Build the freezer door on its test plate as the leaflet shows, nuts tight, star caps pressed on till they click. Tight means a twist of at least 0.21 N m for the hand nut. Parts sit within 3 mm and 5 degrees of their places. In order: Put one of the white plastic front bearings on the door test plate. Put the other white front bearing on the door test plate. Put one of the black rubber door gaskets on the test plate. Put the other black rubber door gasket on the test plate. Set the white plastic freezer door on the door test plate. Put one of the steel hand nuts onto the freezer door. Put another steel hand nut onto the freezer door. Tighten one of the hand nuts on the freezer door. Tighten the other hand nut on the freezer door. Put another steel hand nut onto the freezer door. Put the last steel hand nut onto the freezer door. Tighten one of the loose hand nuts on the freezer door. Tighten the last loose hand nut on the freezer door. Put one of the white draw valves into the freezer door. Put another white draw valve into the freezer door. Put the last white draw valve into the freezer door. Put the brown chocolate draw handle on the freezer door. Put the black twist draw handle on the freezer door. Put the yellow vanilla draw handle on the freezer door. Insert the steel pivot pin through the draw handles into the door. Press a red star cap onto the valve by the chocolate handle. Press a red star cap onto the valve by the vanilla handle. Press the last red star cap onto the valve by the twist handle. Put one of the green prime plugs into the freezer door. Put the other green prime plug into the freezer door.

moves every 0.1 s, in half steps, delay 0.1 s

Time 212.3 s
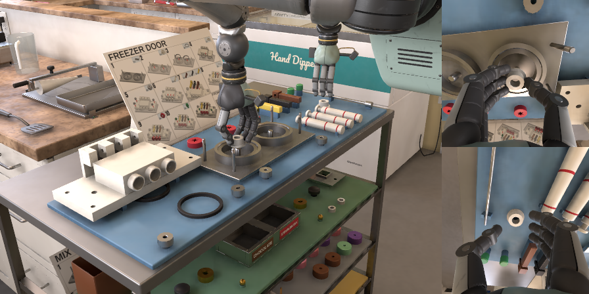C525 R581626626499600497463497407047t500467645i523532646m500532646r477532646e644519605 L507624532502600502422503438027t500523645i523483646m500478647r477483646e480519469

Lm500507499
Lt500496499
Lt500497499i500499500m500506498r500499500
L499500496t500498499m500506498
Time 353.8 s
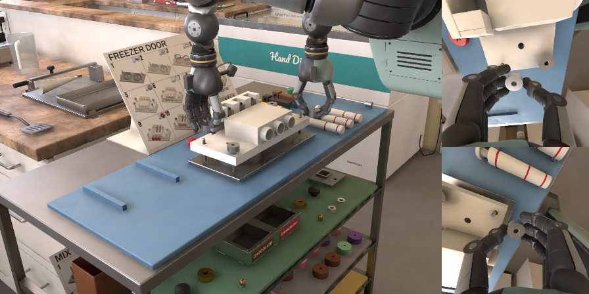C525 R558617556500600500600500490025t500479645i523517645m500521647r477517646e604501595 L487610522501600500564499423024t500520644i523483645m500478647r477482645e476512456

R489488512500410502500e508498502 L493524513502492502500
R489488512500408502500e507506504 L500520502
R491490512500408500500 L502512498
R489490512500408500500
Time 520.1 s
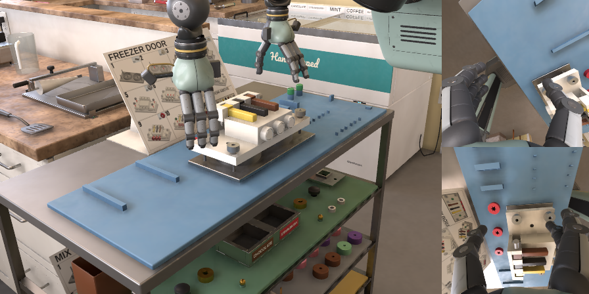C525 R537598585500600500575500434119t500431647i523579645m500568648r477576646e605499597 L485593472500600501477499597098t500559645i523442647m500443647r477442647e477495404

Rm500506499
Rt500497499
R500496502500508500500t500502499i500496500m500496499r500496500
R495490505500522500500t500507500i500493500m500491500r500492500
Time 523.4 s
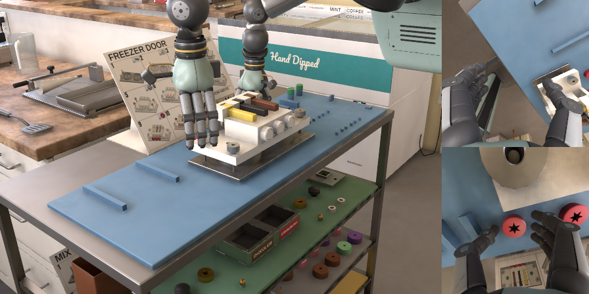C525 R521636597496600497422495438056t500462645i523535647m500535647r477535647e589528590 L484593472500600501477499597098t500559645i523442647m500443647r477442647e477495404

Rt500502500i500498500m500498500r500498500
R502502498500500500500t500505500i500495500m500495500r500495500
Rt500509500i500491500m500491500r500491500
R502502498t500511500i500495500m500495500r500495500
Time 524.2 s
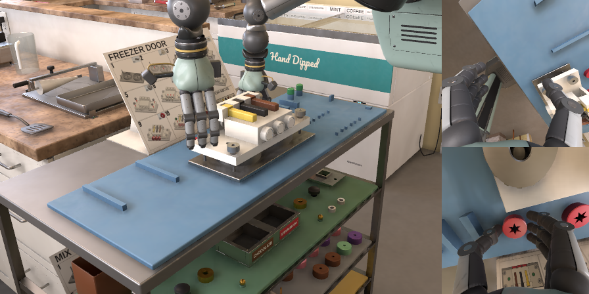C525 R521636598496600498422496438042t500468646i523527647m500527647r477527647e589528590 L485593472500600501477499597098t500559645i523442647m500443647r477442647e477495404

Rt500507498i500499499m500498499r500500499
Rt500511497i500498499m500497499r500498499
Rm500496498
Rt500510498i500498500m500494499r500497500
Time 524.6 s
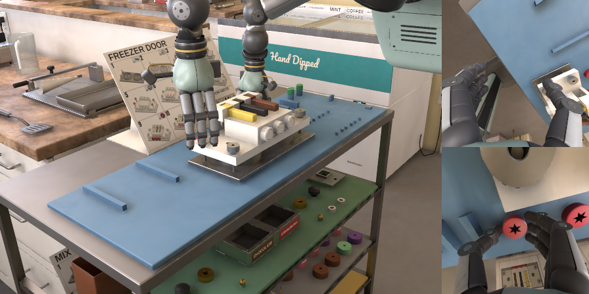C525 R521636597496600497422495438040t500471644i523523646m500528647r477524646e589528590 L485593472500600501477499597098t500559645i523442647m500443647r477442647e477495404

Ri500498500m500492499
hold
Ri500498500m500490498
R503496497r500499500
R503476497
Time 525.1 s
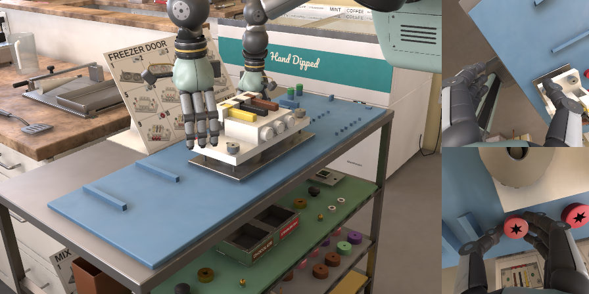C525 R521636597496600497422495437039t500472644i523521646m500529647r477521646e589528590 L485593472500600501477499597098t500559645i523442647m500443647r477442647e477495404

R506452499502504502500t500506499
R524430501505516513500t500503500i500502500m500492498r500501500
R543422501510530527500r500502500e616482559
R558438507515546540500e657512558
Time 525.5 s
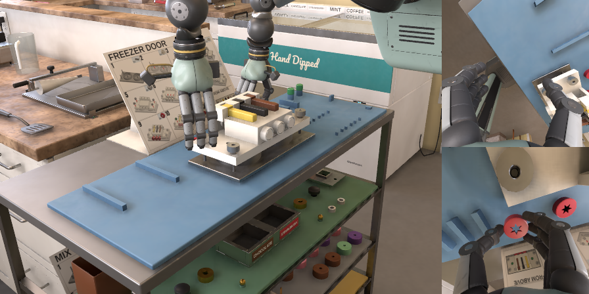C525 R523625597489599501418491444039t500471645i523521646m500528647r477521646e596523595 L484593472500600501477499597098t500559645i523442647m500443647r477442647e477495404

R568466509517558551500t500506499r500501500e663536539
R570482510518560557500t500507499i500499500r500499500e662538520
R568486507515560561500t500508498m500492498e657534505
R559488503508548555500t500508498i500498500m500491498r500498500e638532490
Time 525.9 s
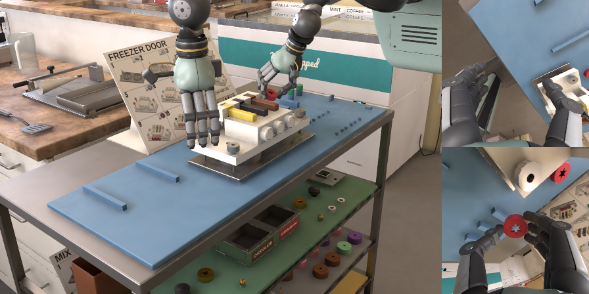C525 R539617600454584529411457483039t500472645i523522646m500528647r477522646e640530604 L485593472500600501477499597098t500559645i523442647m500443647r477442647e477495404

R545492502504534544500t500508498m500490498e611538480
R536494502502526537500t500508498r500498500e592538474
R536496502502524535500m500489498e578534473
R536494502502522537500e568534470
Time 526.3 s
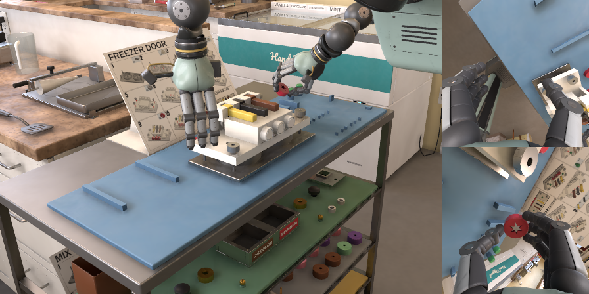C525 R547614601439567543426432501039t500472645i523521646m500529647r477520646e661537598 L485593472500600501477499597098t500559645i523442647m500443647r477442647e477495404

R537494500501520539500t500507499m500491499e554540469
R536492502501520539500t500506499r500501500e535542473
R536492504501520541500m500492498
R533496489502518544500t500505499
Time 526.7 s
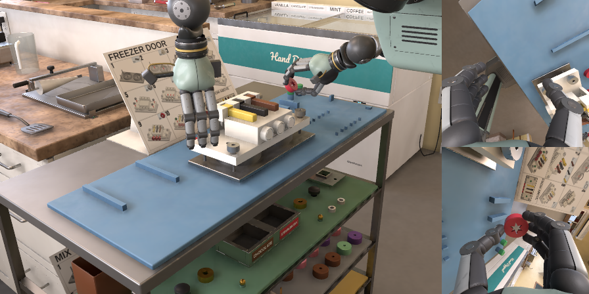C525 R555612601430548553450414512039t500472645i523521646m500529647r477520646e670544593 L485593472500600501477499597098t500559645i523442647m500443647r477442647e477495404

R534502467506520546500t500504499i500501500m500492498r500501500e494590462
R537504453506522546500r500501500
R528506429508516539500r500501500e486610435
R514508394510508527500t500504499m500491498e494620410
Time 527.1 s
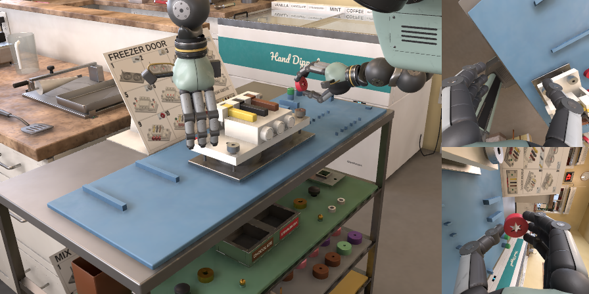C525 R561611592426524563481403515039t500472645i523522646m500529647r477521646e669563583 L485593473500600501477499597098t500559645i523442647m500443647r477442647e477495404

R505512376513504517500t500505499m500490498e507618387
R502514371513502513500i500499500r500499500e517606369
R502514373512502511500t500506499e522586357
R502514371510500510500e524568348
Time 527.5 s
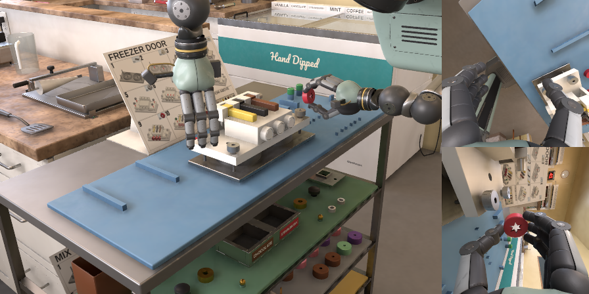C525 R561614565425511566492401507038t500472645i523521646m500528647r477521646e672585556 L485593472500600501477499597098t500559645i523442647m500443647r477442647e477495404

R500514375512500511500t500505499m500492498e523550345
R494514382512500511500t500504499i500501500m500493499r500501500e517534344
R479516403508500510500t500503499m500494499e501524361
R458518439506500510500r500502500e475520402
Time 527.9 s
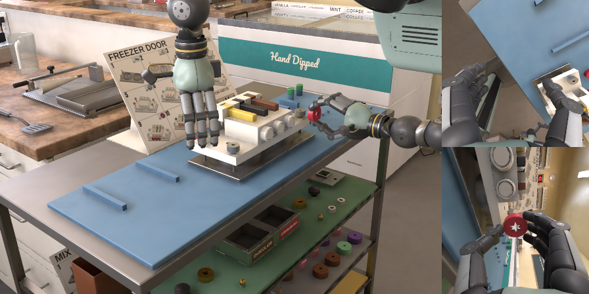C525 R559617540425500566499400500039t500472645i523522646m500528647r477521646e675594523 L485593472500600501477499597098t500559645i523442647m500443647r477442647e477495404

R452516469506498508500m500493498e459520446
R458510488503498505500
R470506497502498502500
R482502498502500502500t500504499m500493499
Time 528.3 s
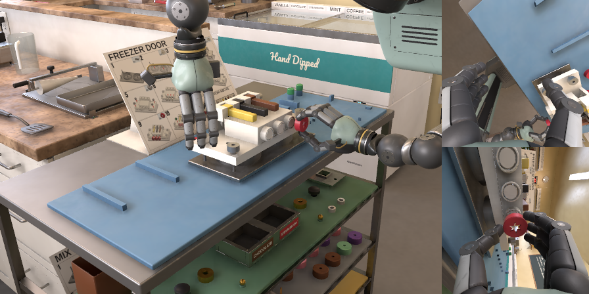C525 R549619536425495566503400496039t500471645i523522646m500527647r477523646e668597515 L484593472500600501477499597098t500559645i523442647m500443647r477442647e477495404

R492500498r500499500
hold
hold
hold
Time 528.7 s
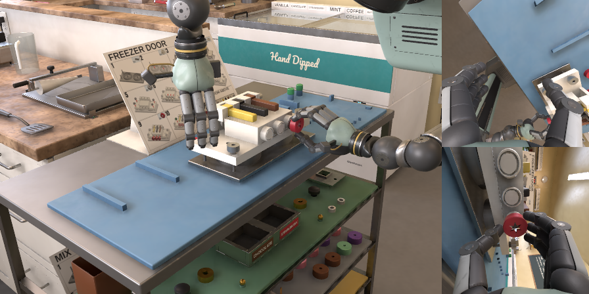C525 R548620535425494566504400496039t500471645i523522646m500527647r477522646e666598514 L484593472500600501477499597098t500559645i523442647m500443647r477442647e477495404

hold
R497500505
R491500512500500502500
R489500514
R489500514
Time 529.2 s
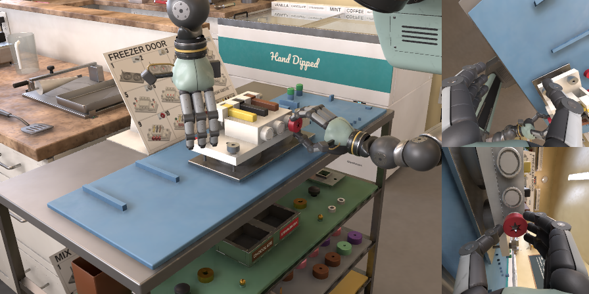C525 R546620537425494566505400496039t500471645i523522646m500527647r477522646e665598515 L484593472500600501477499597098t500559645i523442647m500443647r477442647e477495404

R491498510
R494498507
hold
hold
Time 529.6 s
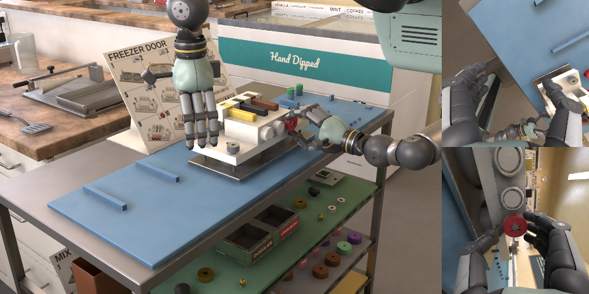C525 R544620539425494566505400496039t500471645i523522646m500527647r477522646e663599516 L484593472500600501477499597098t500559645i523442647m500443647r477442647e477495404

R500498500t500505499i500499500m500492498
Rm500493498
Rt500503500i500500499m500495499
Rt500501500i500501500m500498500
Rt500499500m500501500
Rr500501500
Rt500499500i500502500m500501500r500502500
Rt500499500i500502500m500501500
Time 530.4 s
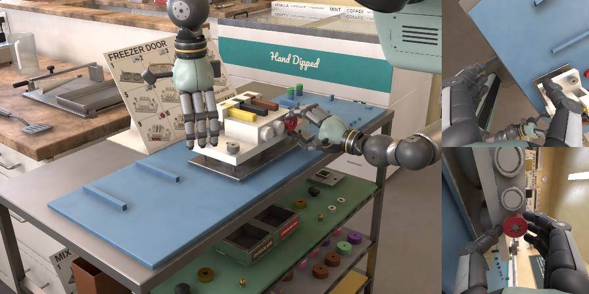C525 R544620539425494566505400496041t500470645i523522646m500529647r477522646e663599515 L484593472500600501477499597098t500559645i523442647m500443647r477442647e477495404

Rt500497500i500504500m500503500r500504500
Rt500493500i500509501m500506500r500509501
Rt500492500i500511501m500507500r500511501
Rt500495499i500509500m500504499r500509500
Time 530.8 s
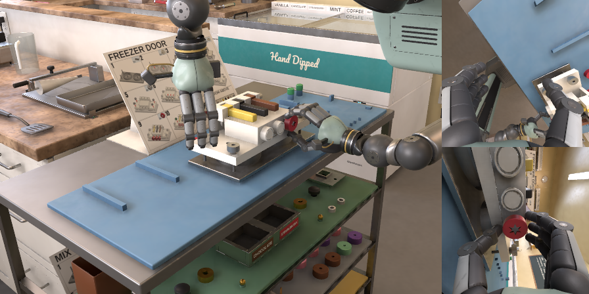C525 R544620539425494566505400496049t500466645i523529647m500533647r477528647e663599516 L484593472500600501477499597098t500559645i523442647m500443647r477442647e477495404

Rt500498500
hold
R504498499r500501500
R512498491498500498500
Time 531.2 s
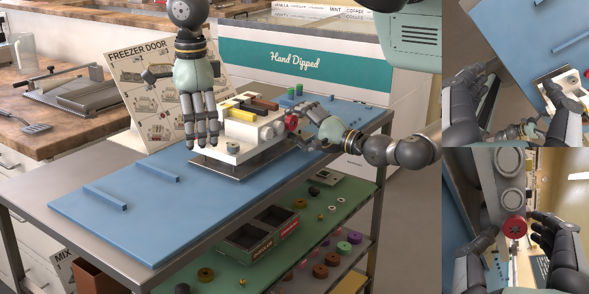C525 R544620539425494566505400496055t500463645i523535646m500535646r477535646e663599515 L484593472500600501477499597098t500559645i523442647m500443647r477442647e477495404

R520498482495500495500
R521498480495500495500
R516498483497500497500
R513498489498500498500
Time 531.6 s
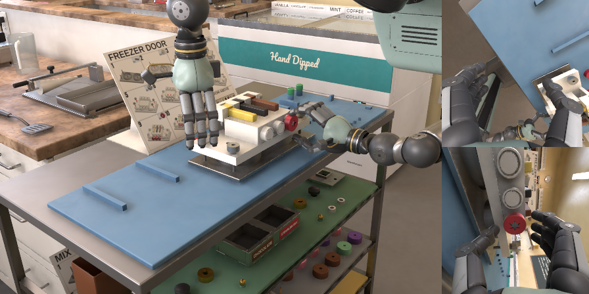C525 R547619535425498566501400499055t500463645i523535646m500535646r477535646e667597514 L485593472500600501477499597098t500559645i523442647m500443647r477442647e477495404

R510498494498500498500
hold
hold
Rt500502499i500498500m500499500r500498500
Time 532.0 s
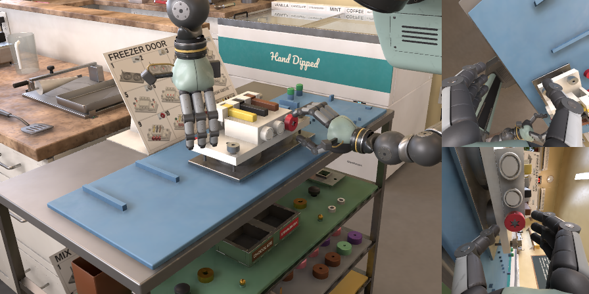C525 R548620534425500566500400500055t500463645i523535646m500535646r477535646e668597513 L484593472500600501477499597098t500559645i523442647m500443647r477442647e477495404

Rt500506499i500495500m500495500r500495500
Rt500509500i500492500m500492500r500492500
Rt500511500i500490500m500489500r500490500
Rt500511500i500489500m500489500r500488500
Rt500512500i500488500m500489500r500488500
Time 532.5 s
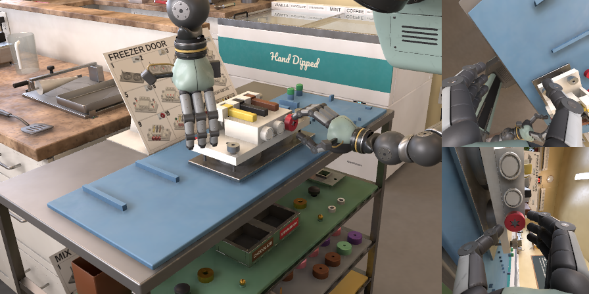C525 R548619534425500566500400500034t500473645i523525647m500525646r477525647e668597513 L484593472500600501477499597098t500559645i523442647m500443647r477442647e477495404

Rt500503500i500499500m500499500r500499500
Rt500507498i500497499m500497499r500497499
Rt500501500i500499500m500499500r500498500
Rt500504500i500496500m500496500r500495500
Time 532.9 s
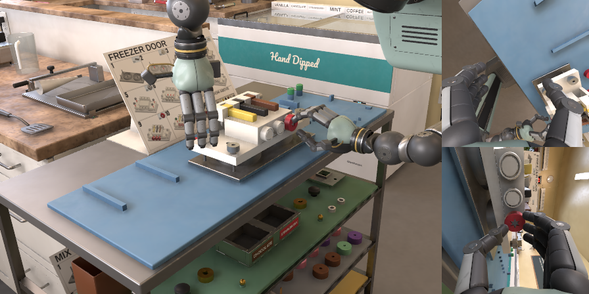C525 R548619534425500566500400500022t500480644i523520646m500520646r477519646e668597513 L484593472500600501477499597098t500559645i523442647m500443647r477442647e477495404

Rt500503501i500496501m500497501
Ri500496500m500496500r500497500
Rt500505498i500497499r500497499
Rt500513495i500493498m500493498r500492498
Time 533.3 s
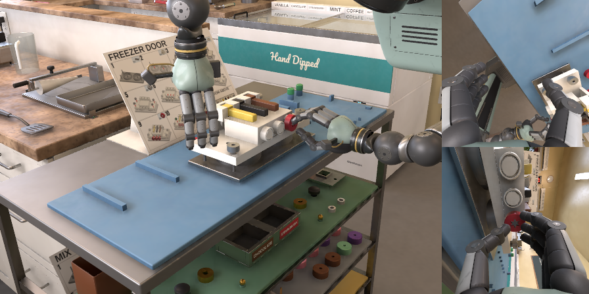C525 R548619534425500566500400500015t500483644i523516646m500516646r477515646e668597513 L484593472500600501477499597098t500559645i523442647m500443647r477442647e477495404

Rt500499500i500500501m500501500r500501500
R497498505t500503500i500498500m500498500r500499500
R489498512t500494503i500502501m500501501r500503501
R489500514
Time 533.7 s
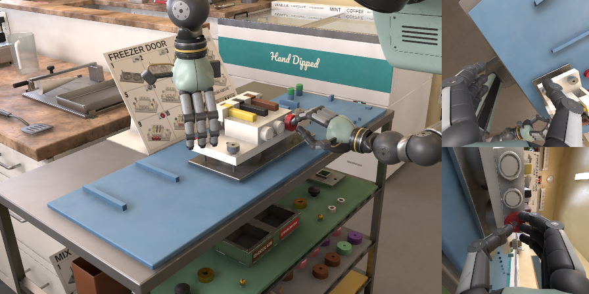C525 R547619536425500566500400500010t500487644i523514646m500514646r477513646e666598514 L485593472500600501477499597098t500559645i523442647m500443647r477442647e477495404

R491502510
R492500508
R489498512
Rt500496501m500500501
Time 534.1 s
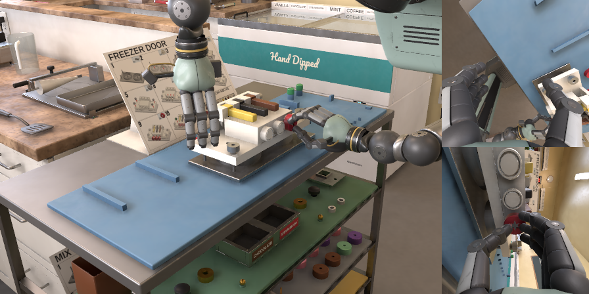C525 R546619536425500566500400500011t500486644i523514647m500515646r477514646e666598514 L485593472500600501477499597098t500559645i523442647m500443647r477442647e477495404

Rm500500501
hold
R491500510t500495502m500501501
R494500509 L499498506500498500500t500497500i500501500m500501500r500501500
R507500497t500494502 L498492516500484500500t500494500i500505500m500504500r500505500
R526500485e516494500 L499488533500468500500t500491500i500508500m500507500r500508500
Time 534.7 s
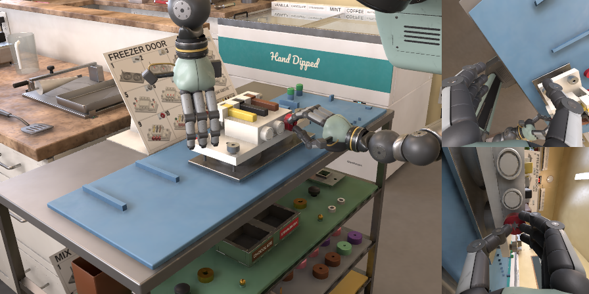C525 R546619536425500566500400500012t500485644i523515647m500515646r477514646e666598514 L485593472500600501475499597097t500558645i523443647m500443647r477443647e477495405

R553496493t500498501 L498494555500446500500t500490500i500510500m500510500r500511500
R577490513t500502500 L500502572500424498500i500511500m500511500r500511500
R589484543 L503506579502416498500t500494500i500511500m500511500r500511500
R591482568t500502499 L500510580502414500500t500495500i500512500m500511500r500511500e491502578
